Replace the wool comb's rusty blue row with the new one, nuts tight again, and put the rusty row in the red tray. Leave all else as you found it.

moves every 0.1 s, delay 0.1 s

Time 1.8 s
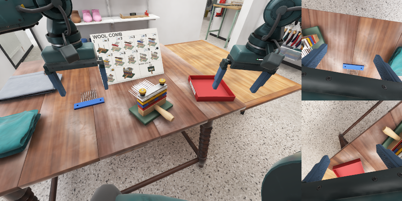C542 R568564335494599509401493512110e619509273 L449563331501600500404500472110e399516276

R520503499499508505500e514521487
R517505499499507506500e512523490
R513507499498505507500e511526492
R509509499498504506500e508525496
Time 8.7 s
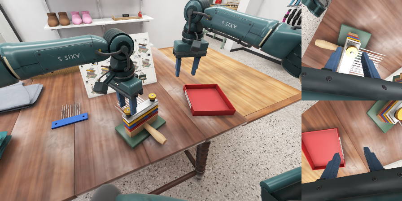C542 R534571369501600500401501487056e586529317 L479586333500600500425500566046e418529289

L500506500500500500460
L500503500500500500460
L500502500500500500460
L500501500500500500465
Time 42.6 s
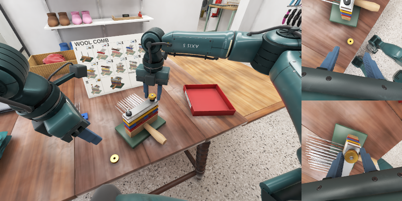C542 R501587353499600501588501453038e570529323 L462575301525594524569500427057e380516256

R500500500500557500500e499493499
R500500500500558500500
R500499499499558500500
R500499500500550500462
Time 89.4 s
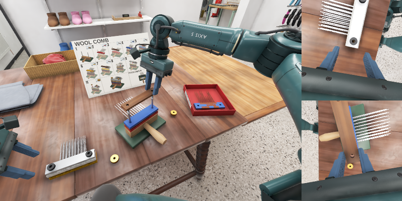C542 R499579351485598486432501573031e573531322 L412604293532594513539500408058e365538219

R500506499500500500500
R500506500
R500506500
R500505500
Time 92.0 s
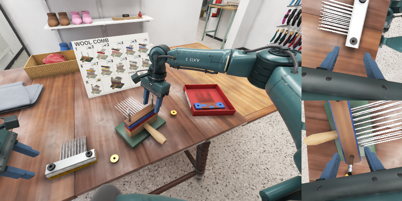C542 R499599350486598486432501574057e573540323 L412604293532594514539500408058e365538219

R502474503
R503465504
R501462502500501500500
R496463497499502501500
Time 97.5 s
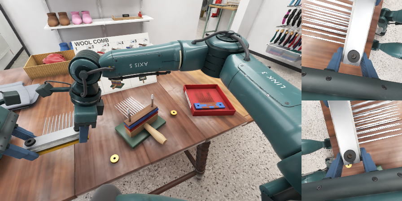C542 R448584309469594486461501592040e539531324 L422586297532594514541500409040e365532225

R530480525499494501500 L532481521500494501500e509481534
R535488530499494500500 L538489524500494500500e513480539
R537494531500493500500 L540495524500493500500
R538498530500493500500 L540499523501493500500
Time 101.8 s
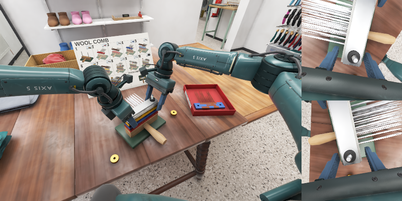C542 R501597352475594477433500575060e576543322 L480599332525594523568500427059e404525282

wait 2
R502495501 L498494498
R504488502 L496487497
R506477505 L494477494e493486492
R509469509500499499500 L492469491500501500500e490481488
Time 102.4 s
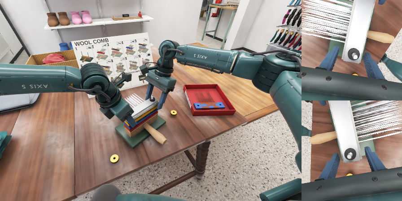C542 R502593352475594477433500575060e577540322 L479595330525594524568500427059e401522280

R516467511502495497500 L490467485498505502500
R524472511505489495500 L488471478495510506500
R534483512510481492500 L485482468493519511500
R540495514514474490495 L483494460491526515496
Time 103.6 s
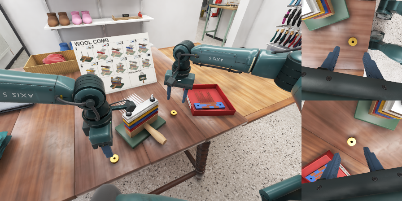C542 R527600363500600500405500531055e587539318 L466602306500600500523500403055e401521279

L500500500
L500500500
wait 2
R499505500500500500491 L500505499500500500491
R499512500 L501511499
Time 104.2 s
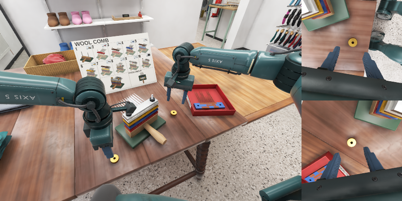C542 R527601363500600500405500532055e587539318 L466602306501600501523500403055e401521279

R500521500 L501520498
R500528500 L501527498
R499530500 L501530499
R499528500500499500500 L500528500
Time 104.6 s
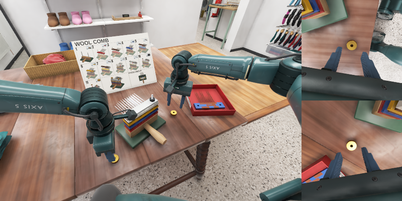C542 R527611363500600500405500532046e585544318 L466612305500600500523500403046e402528282

R499523500 L500523500
R500517500 L501517500
R500510499 L500510500
R500505499500500500460 L500505501500500500460
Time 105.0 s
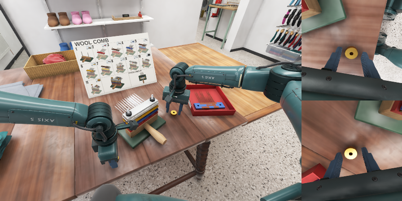C542 R527620363500600499405500531046e584548318 L466622305500600500523500403046e403532283

R500503500500500500460 L500503500500500500460
R500502500500500500460 L500501500500500500460
L500500500
hold
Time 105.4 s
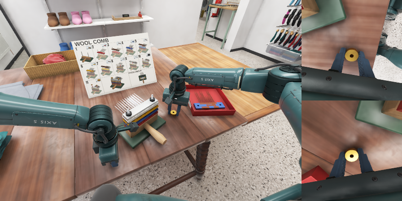C542 R527621363500600500405500531029e584548318 L466623305500600500523500403029e403533283

R500500500
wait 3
R500492500 L500492500
R500482501 L500481499
R501466501 L500466499
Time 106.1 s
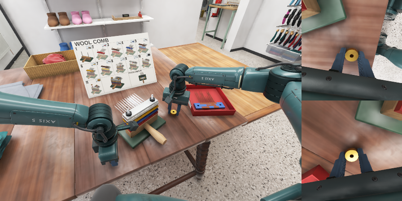C542 R527618363500600499405500531028e585547318 L466619305501600500523500403029e402531282

R502454501 L500454500e497471492
R502447500 L500449500500497500500
R500446499500499499500 L499449500500491500500
R495447497500494499500 L497454502499479500500
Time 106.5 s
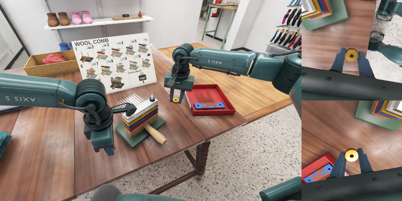C542 R527596363500600500405500530028e587538318 L466597305501600501529501404029e400518278

R489451494500487500500 L495461504499466500500
R480461491500474500500e489481503 L494472505500457500500
R472474487500462500500 L493482505500452501500e500482491
R467488486500455499500 L492488505500450500500e501483492
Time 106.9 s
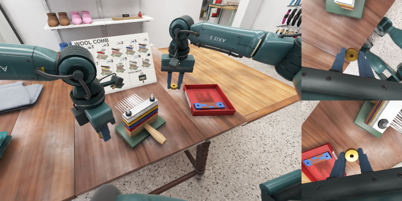C541 R519578359500600500400500493028e582530319 L464584307500600500579500439029e399510274

R466498486499452500500 L492491505500450500500e501485493
R467502486499453500500 L492492506500451500500
R469503486500456500500 L492493506500450500500
R477502489500467500500 L492494506500450500500
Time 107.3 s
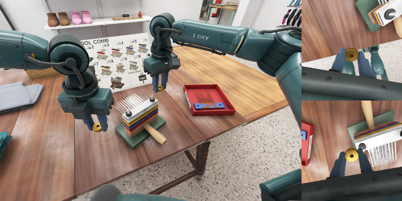C542 R507578354501600500424501435028e574530322 L462581310500600500600500501029e400505271

R486501494500480501500 L492494506500450501500
R494501498500490501500 L492495506500450501500e506486494
L492497506500450500500e506486493
L492497505500450500500
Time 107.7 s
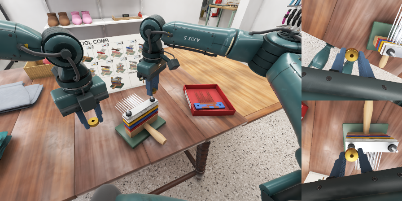C542 R501579351500600500445500417028e570531323 L458579313499600500571501570029e401500269

R500499500 L492497505500450500500
L493497506500452500500
L494498505500455500500
L496499504500466501500
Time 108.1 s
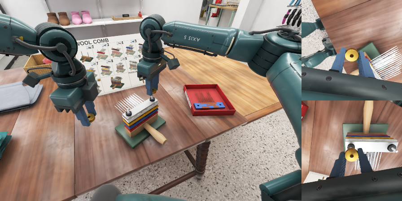C542 R501578351500600500444500417028e570531323 L454577317500600499496501600029e404494266

L497499503500479501500
L498499501500490500500
hold
hold
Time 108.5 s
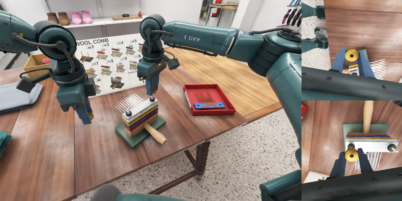C542 R501578351500600500444500417028e570531323 L453577317499600499476500597029e405493265

hold
R500501500 L500500500500500500500
hold
R499503501
R499505501
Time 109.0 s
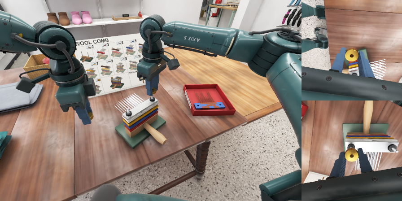C542 R501579352500600500444500417028e570531323 L453577317499600499476500597029e405493265

R500506501
R500506500
R500506500
R500506500
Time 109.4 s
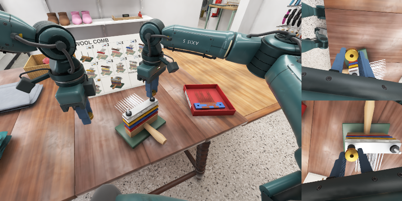C542 R501582352500600500444501417028e570532323 L453577317499600499476500597029e405493265

R500505500
R500503500
hold
hold
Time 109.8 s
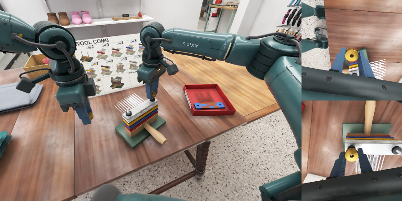C542 R501583352500600500444500417028e570533323 L453577317499600499476500597029e405493265

hold
R500504499
R500507499500504500500
R500506500500525500500
R500502500500547500500
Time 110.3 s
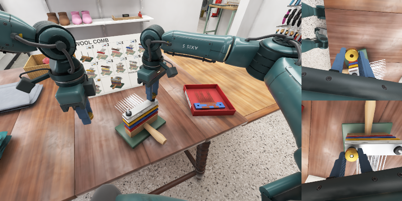C542 R501585352500600501432501427028e570534323 L453577317499600499476500597029e405493265

R500502500500557500500e499496500
R499502500500558500500
R499502500500558500500
R500502500500559500500
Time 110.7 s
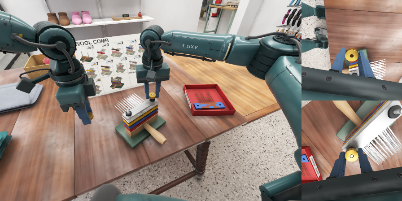C541 R501585352501600500400501494028e570533323 L453577317499600499476500597029e405493265

R499502500500559500500
R499502500500559500500
R499502500500558500500
R499502500500559500500e501495499
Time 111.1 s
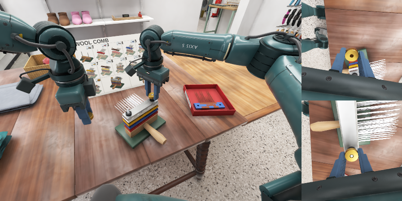C541 R500585352501600500432501574028e569532323 L453577317499600499476500597029e405493265

R499502500500559500500
R499502500500560500500
R499502500500559500500
R499502500500559500500
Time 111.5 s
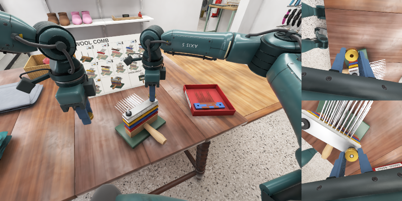C541 R500585352500600499514501599028e569531323 L453577317499600499476500597029e405493266

R499502500501559500500
R499502500501560500500e501496499
R499502500500559500500
R499502500500559500500
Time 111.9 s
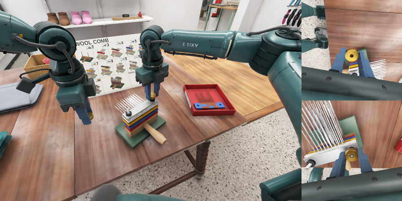C541 R500585353500600500591500541028e570529323 L453577317499600499476500597029e405493265

R499502500500559500500
R499502500500558500500e500494499
R499502500500559500500
R499502500500559500500
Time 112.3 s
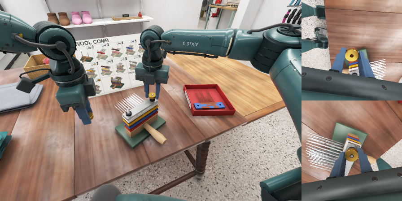C541 R500585353500600500589500454028e569528323 L453577317499600499476500597029e405493265

R499502500500558500500
R499502500500559500500
R499502500500559500500
R499502500500550500514
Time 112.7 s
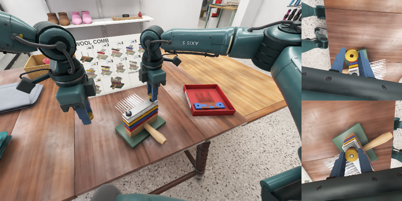C541 R501585353500600501521501402028e569526323 L453577317499600499476500597029e405493265

R499502500500509500510
R500501500500465500500
R500500500500445500500e500501500
R500500501500442500500
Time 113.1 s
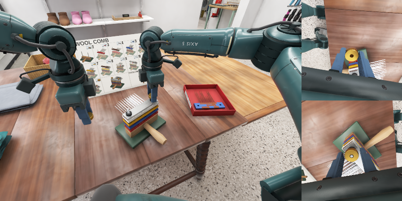C542 R500586353500600500548500412038e569527323 L453577317499600499476501597029e405493265

R500499501500442500500
R500500500500442500500
R500500500501442500500
R500500500500442500500
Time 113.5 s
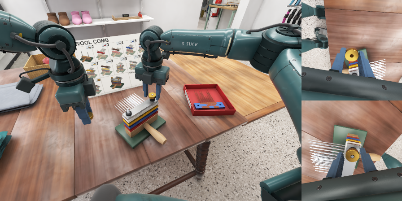C542 R500586353500600500598500482038e569529323 L453577317499600499476500597029e405493265

R500499499500442500500
R500500500500441500500e500499500
R500500500500442500500
R500500500500442500500
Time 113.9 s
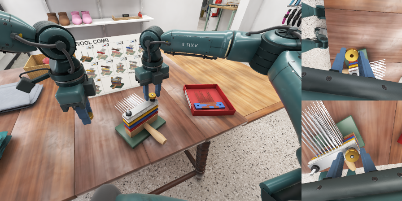C542 R499586352500600500576500565038e569530323 L453577317499600499476500597029e405493265

R500500500500441500500
R500500500500442500500
R500500500500442500500
R500500500500442500500
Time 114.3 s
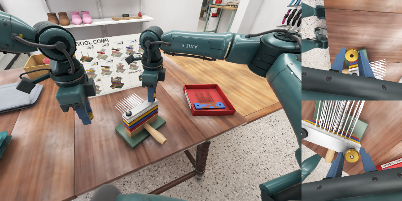C542 R499586352500600500509500600038e569531323 L453577317499600499476500597029e405493265

R500500500500442500500
R500500500500442500500
R499500500500442500500e499498500
R500500500500442500500
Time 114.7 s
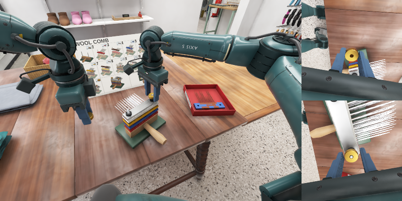C542 R500586351500600500421500561038e570532323 L453577317499600499476501597029e405493265

R500499500500442500500
R500500500500441499500
R500500500500442499500
R500500500500443500500
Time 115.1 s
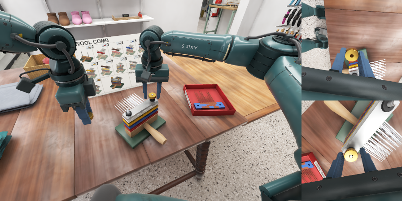C542 R501585352501600500403501477038e569533323 L453577317499600499476500597029e405493265

R501500500500442500500
R501500500500449500462
R500500500500490500500
R500500500500535500500e499496500
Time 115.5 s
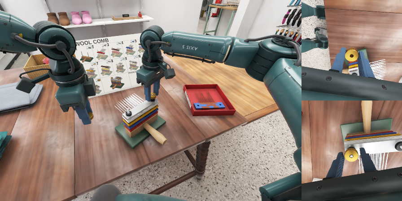C542 R501585352500600501435501424033e570534323 L453577317499600499476500597029e405493265

R500500499500555500500
R500500499500558500500
R500500499499558500500
R499499499500559500500
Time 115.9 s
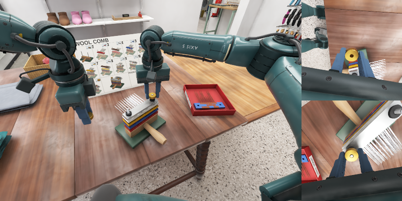C542 R501585352501600500400501506029e570533323 L453577317499600499476501597029e405493265

R499499499500558500500
R499499500500558500500e498494500
R499499500500559500500
R499499500500558501500
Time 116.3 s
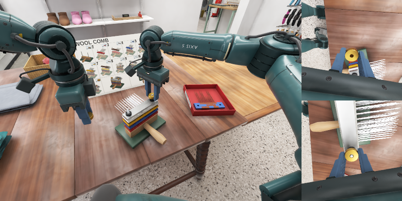C542 R500586352501600500442501581029e569532323 L453577317499600499476500597029e405493265

R498499500500558501500
R498499500500557500500
R498499500500558500500
R498499500501559501500e501495499 L500500500
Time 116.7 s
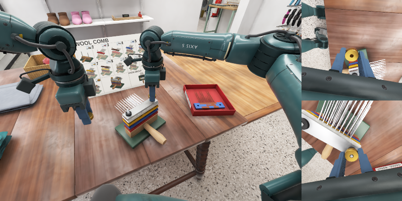C542 R500586352500600499527501596029e569531323 L453577317499600499476500597029e405493265

R498499501501558501500
R499500501500558500500
R499500501500558500500
R499499501501558500500
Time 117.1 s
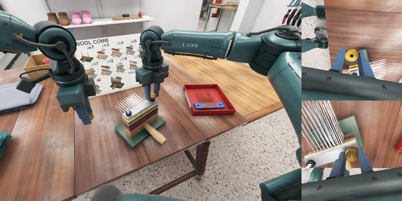C541 R500586352500600499592501540029e570530323 L453577317499600499476500597029e405493265

R499499501501558500500e500494499
R499499502501559500500
R499499502501558500500
R499499501501558500500
